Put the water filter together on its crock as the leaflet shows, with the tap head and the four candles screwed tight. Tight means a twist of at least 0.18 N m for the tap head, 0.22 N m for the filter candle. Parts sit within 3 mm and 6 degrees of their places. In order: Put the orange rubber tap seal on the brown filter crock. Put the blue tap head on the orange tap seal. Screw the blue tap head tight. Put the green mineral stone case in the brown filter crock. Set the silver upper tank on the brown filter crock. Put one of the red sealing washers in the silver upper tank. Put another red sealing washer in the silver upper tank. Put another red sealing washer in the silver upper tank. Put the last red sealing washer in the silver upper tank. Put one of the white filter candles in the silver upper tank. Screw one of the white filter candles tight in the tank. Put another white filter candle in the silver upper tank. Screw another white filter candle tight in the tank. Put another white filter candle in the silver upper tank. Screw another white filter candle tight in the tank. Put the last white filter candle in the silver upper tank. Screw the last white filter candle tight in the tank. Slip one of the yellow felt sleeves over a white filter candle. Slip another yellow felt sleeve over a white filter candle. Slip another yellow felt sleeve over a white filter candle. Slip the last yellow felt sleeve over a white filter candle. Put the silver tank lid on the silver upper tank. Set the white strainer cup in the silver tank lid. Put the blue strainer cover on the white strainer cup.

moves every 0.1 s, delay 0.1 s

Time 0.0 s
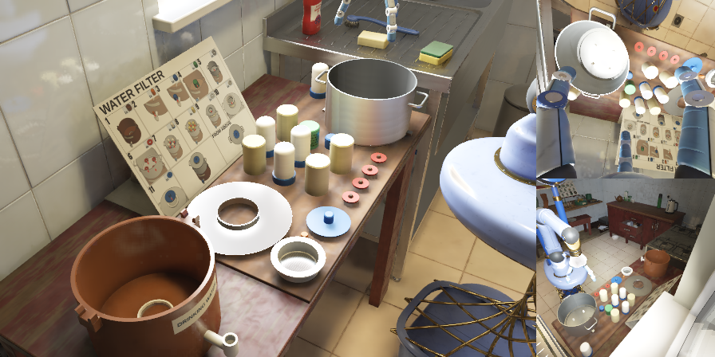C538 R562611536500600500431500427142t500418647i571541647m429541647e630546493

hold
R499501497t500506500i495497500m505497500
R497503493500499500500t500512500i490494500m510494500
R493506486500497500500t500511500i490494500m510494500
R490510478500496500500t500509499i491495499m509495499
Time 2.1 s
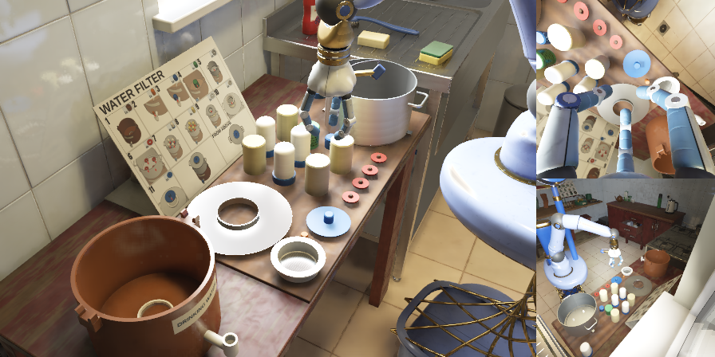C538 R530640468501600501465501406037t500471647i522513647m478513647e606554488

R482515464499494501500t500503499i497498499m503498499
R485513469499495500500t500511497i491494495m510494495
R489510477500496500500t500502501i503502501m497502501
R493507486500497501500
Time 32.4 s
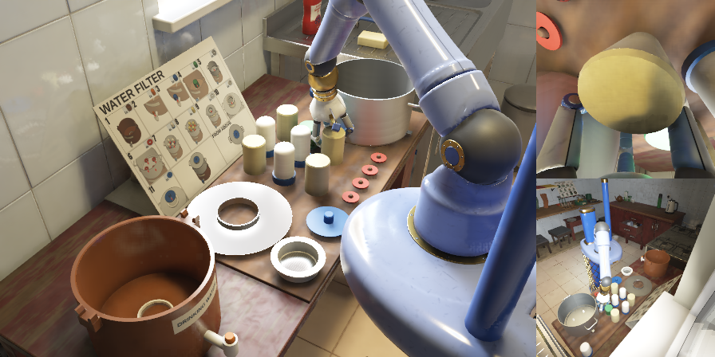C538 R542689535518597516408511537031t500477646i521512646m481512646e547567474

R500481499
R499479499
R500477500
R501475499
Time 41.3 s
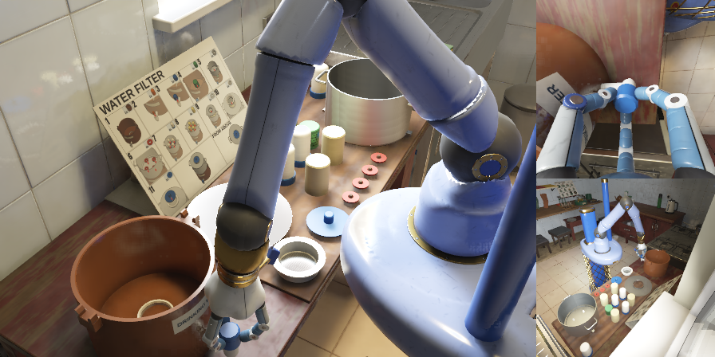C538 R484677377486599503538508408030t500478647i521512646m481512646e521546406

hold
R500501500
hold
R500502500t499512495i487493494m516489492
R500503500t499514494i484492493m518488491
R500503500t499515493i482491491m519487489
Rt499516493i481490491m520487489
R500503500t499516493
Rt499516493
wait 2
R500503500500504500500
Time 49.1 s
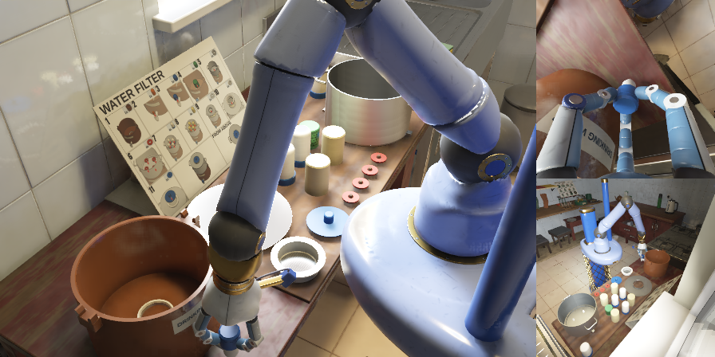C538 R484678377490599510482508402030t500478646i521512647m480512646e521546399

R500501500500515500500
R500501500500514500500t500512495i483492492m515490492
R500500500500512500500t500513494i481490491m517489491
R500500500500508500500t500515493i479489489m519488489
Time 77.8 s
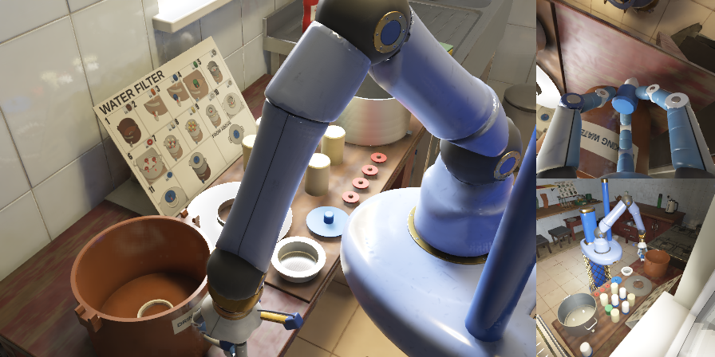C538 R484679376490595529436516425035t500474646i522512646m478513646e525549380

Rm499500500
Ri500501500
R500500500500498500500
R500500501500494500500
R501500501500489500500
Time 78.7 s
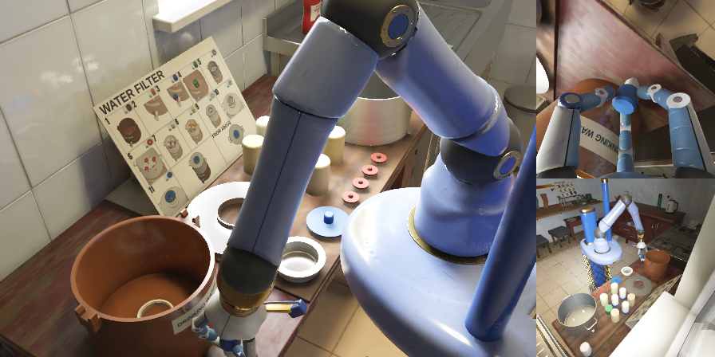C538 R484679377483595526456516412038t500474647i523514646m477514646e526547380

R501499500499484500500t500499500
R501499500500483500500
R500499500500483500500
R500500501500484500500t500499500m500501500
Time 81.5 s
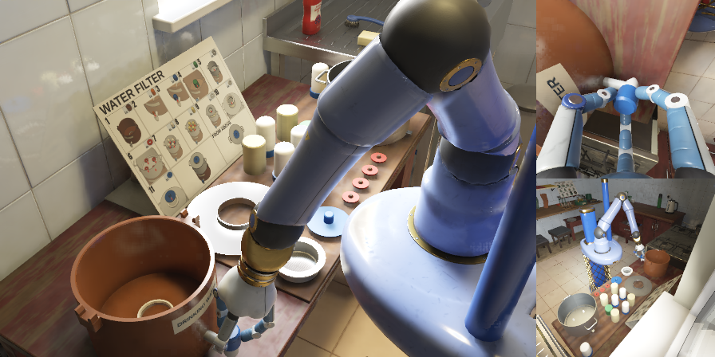C538 R484678378469595498555516418032t500477646i521512646m478513646e539548363

R500499500500504500500i485492493
R500499499500509500500
R500499499500513501500
R501500499500515500500m515491493
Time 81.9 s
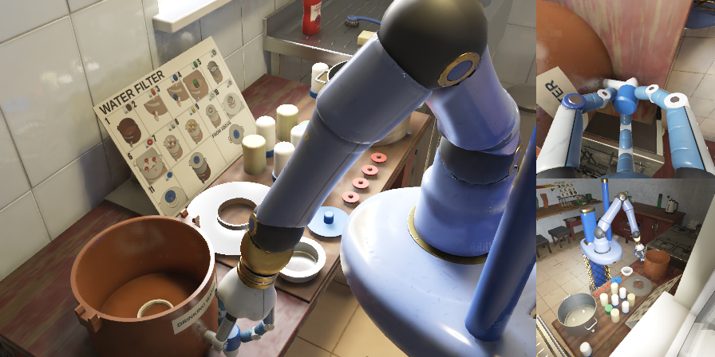C538 R484679377470595501547515413031t500478646i521511646m479513646e539547364

R501501499500516500500t500508497i490496496m510493496e483490537
R500500499500517501500t500509496i490496496m512493495e478490547
R499499499500517501500t500510496i489495496m514493494e484496533
R499499499500516500500t500512495i487493495m516491493e491500514
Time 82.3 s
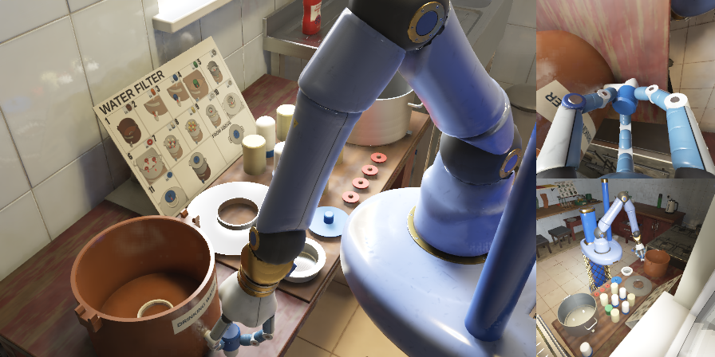C538 R484679377470595508524516404031t500478646i521511645m479513646e533544377

R500500499500516499500t500510496i487494495m513491494e496502503
R500501499500517500500t500509496i489496496m511492495e497503499
R500501499500516500500e496503499
R500500499500516500500e496503500
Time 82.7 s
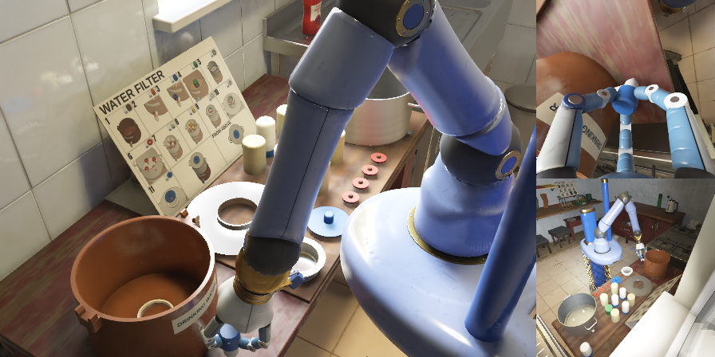C538 R484679377473595516499516401031t500477646i521511645m479512646e530544380

R500500499500517500500t500511495i488495495m513492494
R499500499500517500500t500509497i490497497m510493496
R499500500500516500500
R499500500500516501500
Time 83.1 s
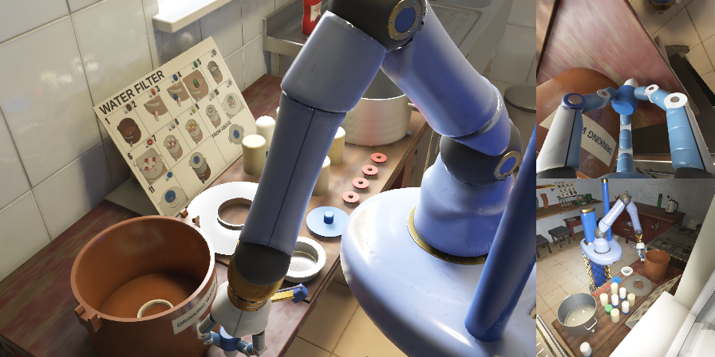C538 R484679377478595522475516405031t500477646i521511645m479512646e528546381

R499500500500517501500t500510496i489496496m512492495
R499500500500517500500t500508496i490496496m510492495
R499500500501516500500t500510496i489496496m512491494
R499500499501515500500t500511495i487495495m514490493
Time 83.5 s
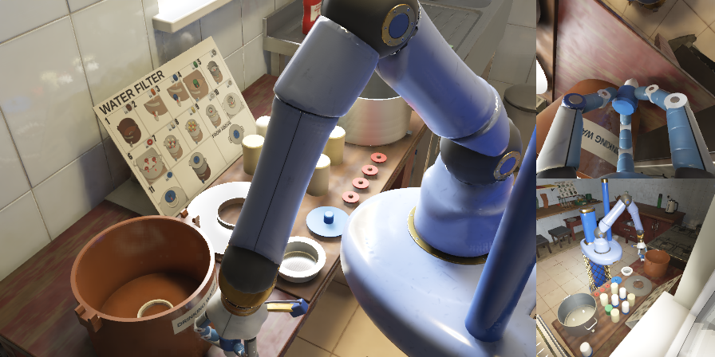C538 R484679376484595526451516414031t500478646i521511645m479513646e527547380

R499500500500514500500t500512495i485494494m515489493
R499499500500511500500t500509496i491497496m510492495
R499499500t500510496i489496496m512491494
Rt500509496i491497497m510492495
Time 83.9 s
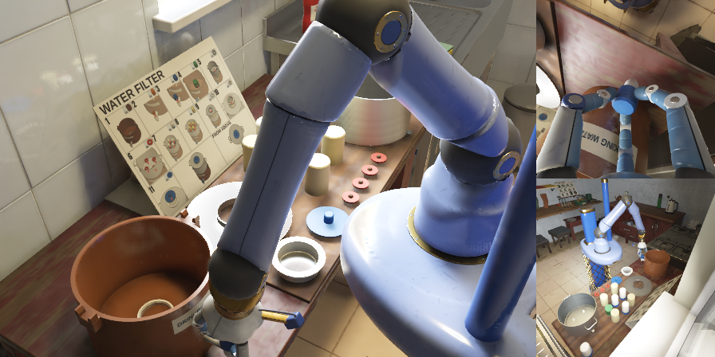C538 R484679376490595529437516424031t500477646i521511645m479512646e525549380

Ri490496497m511492495
R499499500500501500500t500511496i488495496m512491494
Rt500512495i486494495m514490493
Rt500513494i485494494m515490492
Rt500510496i489496496m511492495
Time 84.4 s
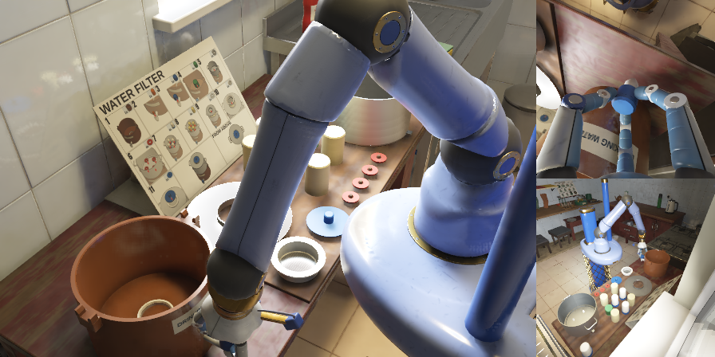C538 R484679376490595529436516425032t500476647i521511646m479512647e525549380

Rt500503499i496499499m504497499
Rt500499500i501500500m499500500
Rt500499500i501501500m499501500
R500500501t500499500i501501500m498501500
Rt500498500i502502500m498501500
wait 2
R500500500500499500500t500499500
R500500500500495500500t500499500
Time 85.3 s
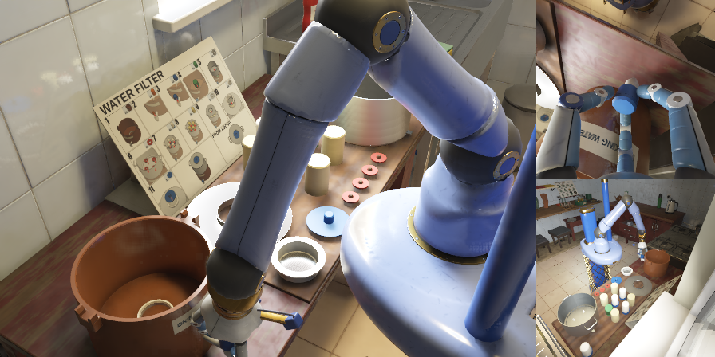C538 R484679376490595529436516425039t500473647i524513646m476514647e525549380

R501500500500491500500i500501501
R501499501500488500500
R501499501500485500500t500499500
R501500501500484500500i500501500
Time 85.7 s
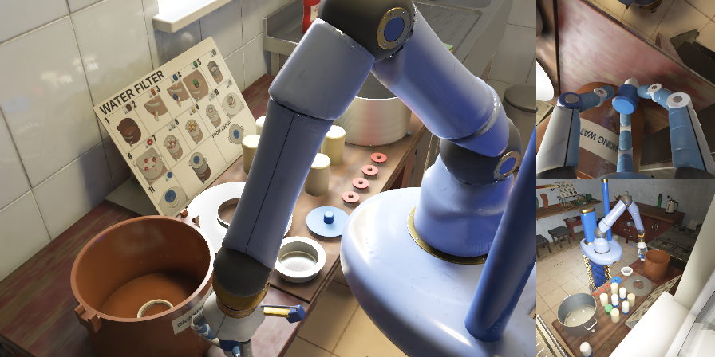C538 R484679377486595527448516416040t500472647i525514647m476514647e526548380

R501500500500483501500
R501500500500483500500
R502500500500484500500
R501500501500484500500
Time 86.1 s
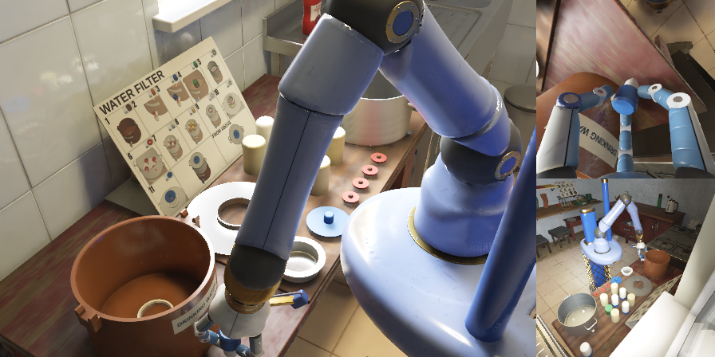C538 R484679377479595523471516406040t500471647i524514647m476514647e527546380

R501499501500484500500
R500499501500483500500
R501500501500483500500
R501499501500484500500
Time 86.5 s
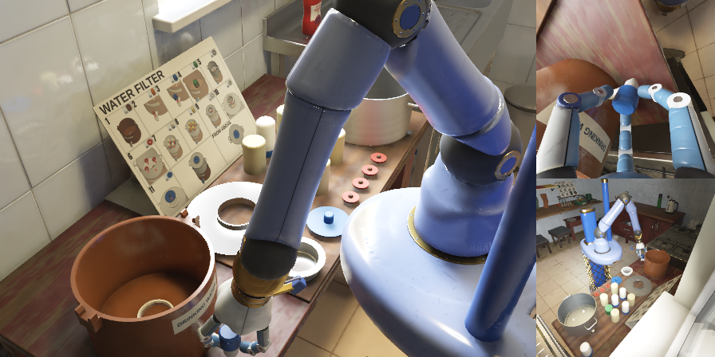C538 R484679377474595517496516401041t500471647i524514647m476514647e529545381

R500499501500484500500
R499499501500483500500
R499499501500484500500
R501500501499484500500e511501479
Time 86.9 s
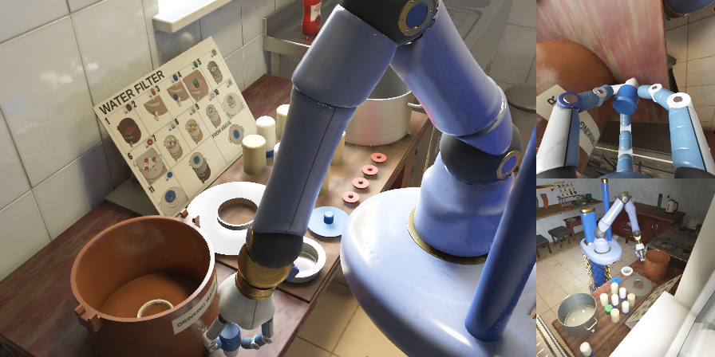C538 R484679377471595510521516403041t500471647i524514647m476514647e531544380

R502501502500484500500e521507456
R501499501500484500500e521510456
R498497500500484501500e513508473
R498499501500486501500
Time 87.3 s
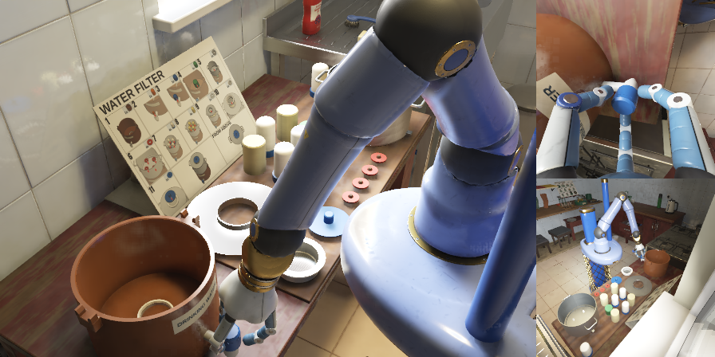C538 R484679377470595502544515411041t500471647i524514647m475514647e538546367

R499500500500490500500
R500500500500494500500
hold
hold
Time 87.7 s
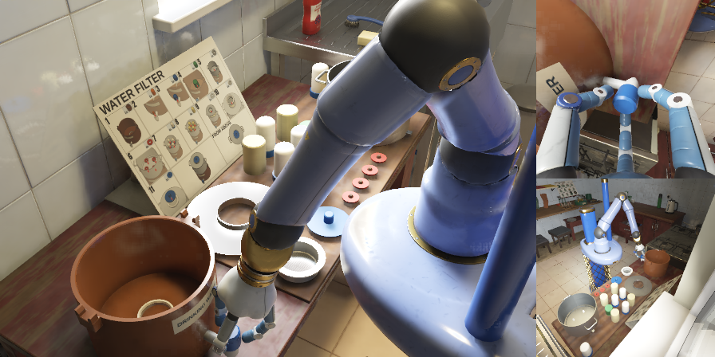C538 R484678377469595497555515418041t500471647i524514647m476514647e539548363

hold
Rt500506500i496497500m505498500
hold
Rt500506500i496497500m505497500
Rt500502499i498499499m502499499
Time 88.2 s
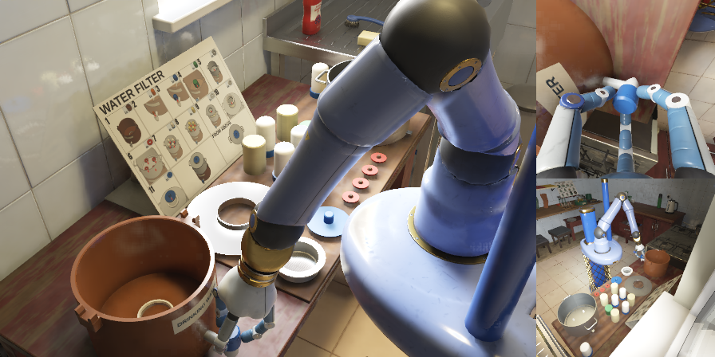C538 R484678377469595497555515418035t500475647i523513647m478513647e539548363

Rt500506497i492496496m508495496
Rt500511495i486492493m514492493
Rt500514494i483490492m517490491
hold
Ri484491493
Rm516490492e497496509
Ri484492493e495494514
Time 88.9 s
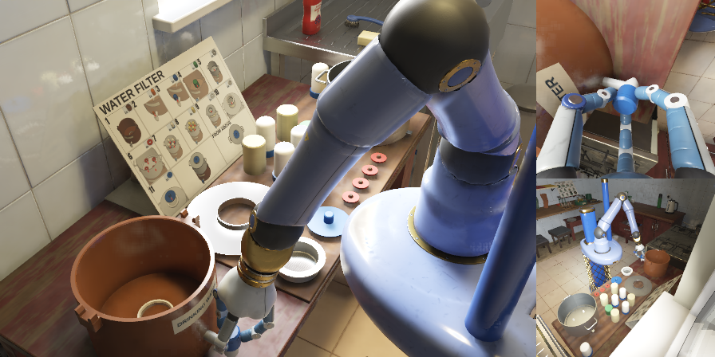C538 R484679377469595498555516418031t500477646i521512646m479512646e539548363

R500499500500503500500
R500499499500507500500e498496509
R501499499500511500500e497496510
R501499499500514500500e497496510
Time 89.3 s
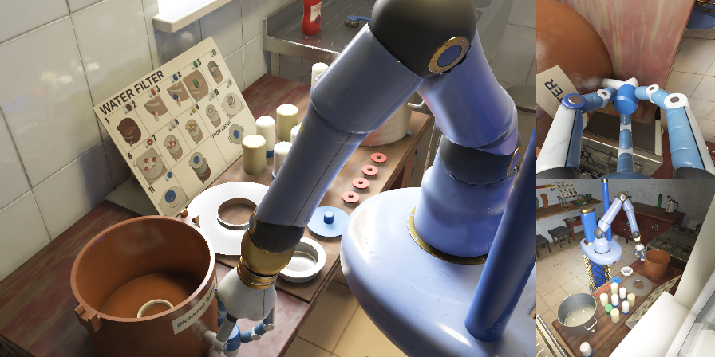C538 R484679377469595500549516414031t500477646i521512646m479512646e537546368

R500499499500516501500e495496512
R500499499500516501500e494497514
R500499499500517500500e493498512
R500500499500517500500
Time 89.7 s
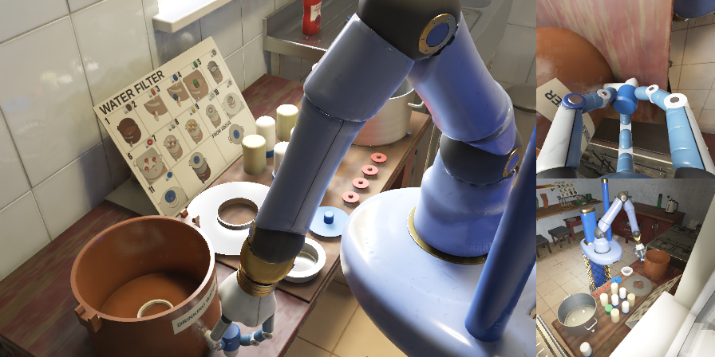C538 R484679377470595508527516405031t500477646i521512646m479512646e535544373

R500500499500516500500
R500500499500516500500
R500500499500516500500
R500500499500517500500
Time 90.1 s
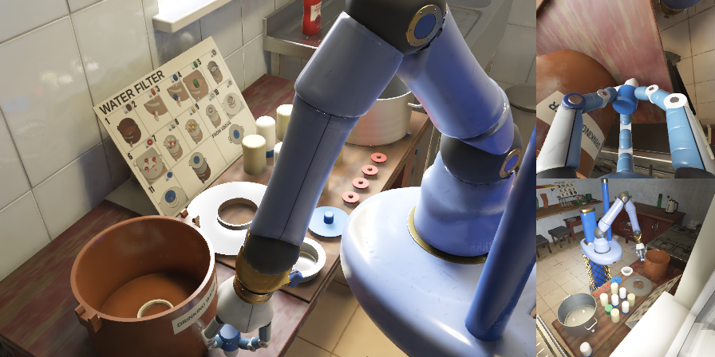C538 R484679377473595515502516401031t500477646i520512646m479512646e532544376

R499500499500516501500
R499500499500516501500
R499500499500517500500
R499500499500517500500
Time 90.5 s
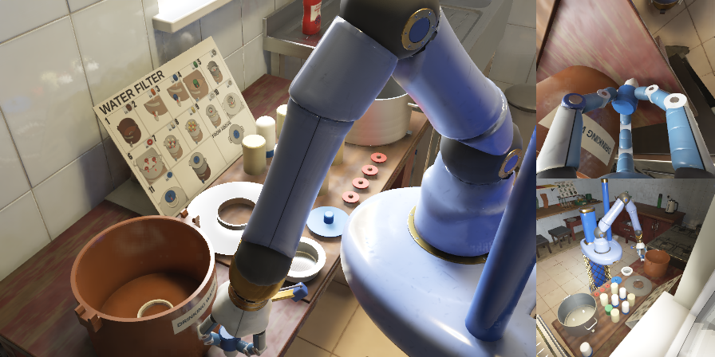C538 R484679377478595522477516404031t500477646i520512646m479512646e530546376

R499500499500516500500
R498500499500516501500
R498500500500516501500
R498499500500517500500
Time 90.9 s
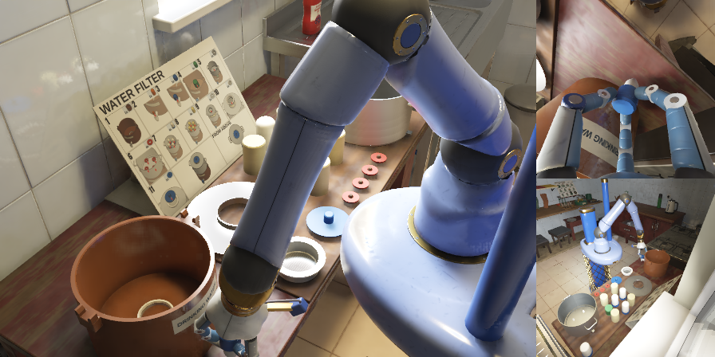C538 R484679376483595526454516413031t500477646i521511646m479512646e529547376

R498499500500515500500
R499499500500512501500
R499499500500508501500
Rt500511496i486495495m513490494
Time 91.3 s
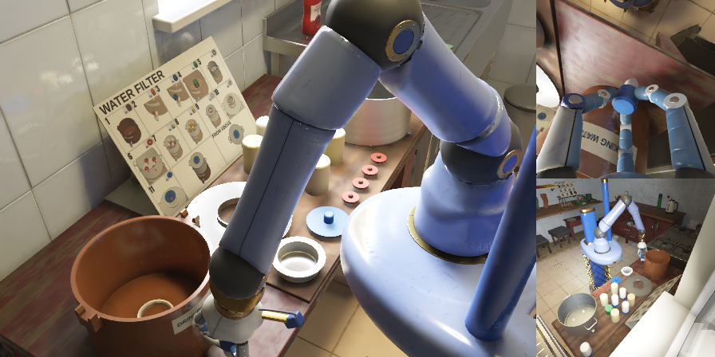C538 R484679376489595529437516424031t500477646i521511646m480512646e527549376

Rt500512495i485495494m514490493
Rt500514494i483494493m515489492
Rt500513494i484494493
Rt500506498i492497497m507495497
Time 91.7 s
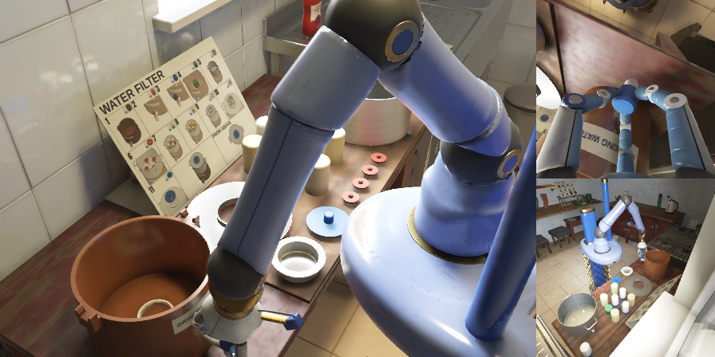C538 R484679376490595529436516425031t500477646i521512646m479512646e527549376

Rt500499500i500499500m500501500
Rt500499500i501500500m499501500
Rt500499500i501501500m499501500
R500500501t500498500i501501500m498501500
Rt500498500i502502500m498501500
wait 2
Rt500499500
hold
R500500500500497500500
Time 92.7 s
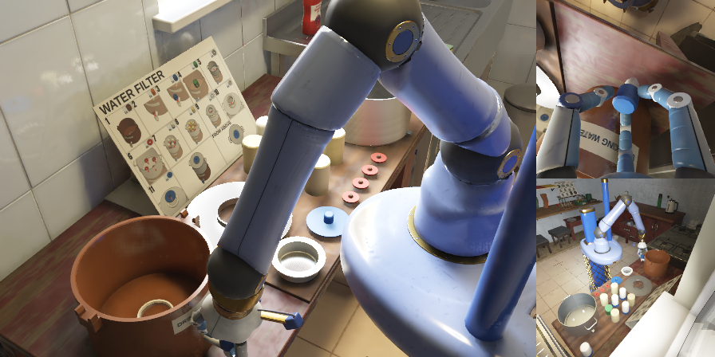C538 R484679376489595529436516425040t500473647i525514646m476514647e527549376

R501500500500493500500
R501499500500489500500
R500500500500486500500
R501500500500484500500
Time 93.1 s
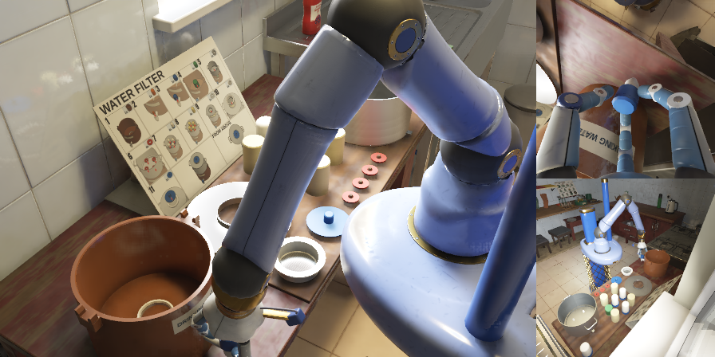C538 R484679376486595528444516419040t500472647i525514646m476514647e528548376

R501499501500483500500
R501499501500483500500
R501500501500484500500
R501500501500484500500
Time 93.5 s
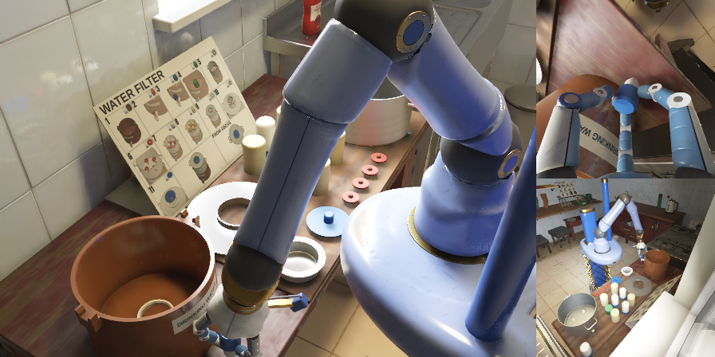C538 R484679377480595524466516407040t500472647i525514646m476514647e529546376

R501500501500484500500
R501500501500484500500
R501500501500484500500
R501499501500483500500
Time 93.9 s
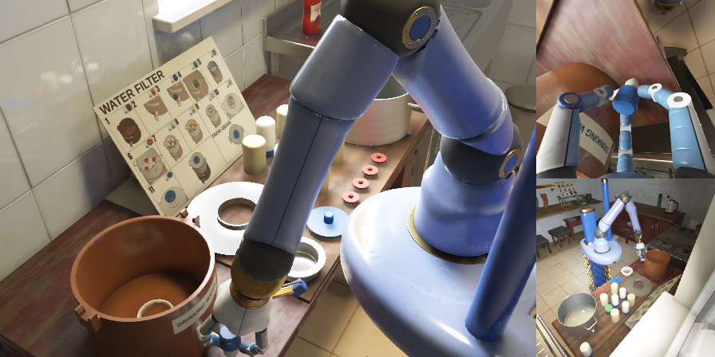C538 R484679377475595518489516402040t500472647i525514646m476514647e531545377

R501499501500483500500
R500500501500484500500
R500500501500484500500
R500500501500483500500
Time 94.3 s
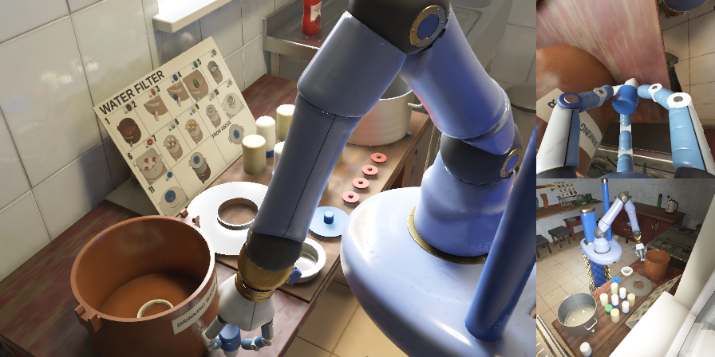C538 R484679377471595511515516402040t500472647i525514646m476514647e533544376

R500499501500484500500
R500499501500484500500
R500499500500484500500
R499499500500486500500
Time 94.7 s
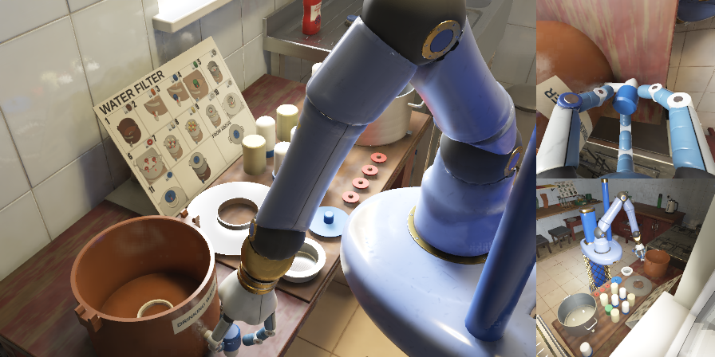C538 R484679378470595504539516409040t500472647i525514646m476514647e536545370

R499499501500488500500
R500500501500492500500
hold
hold
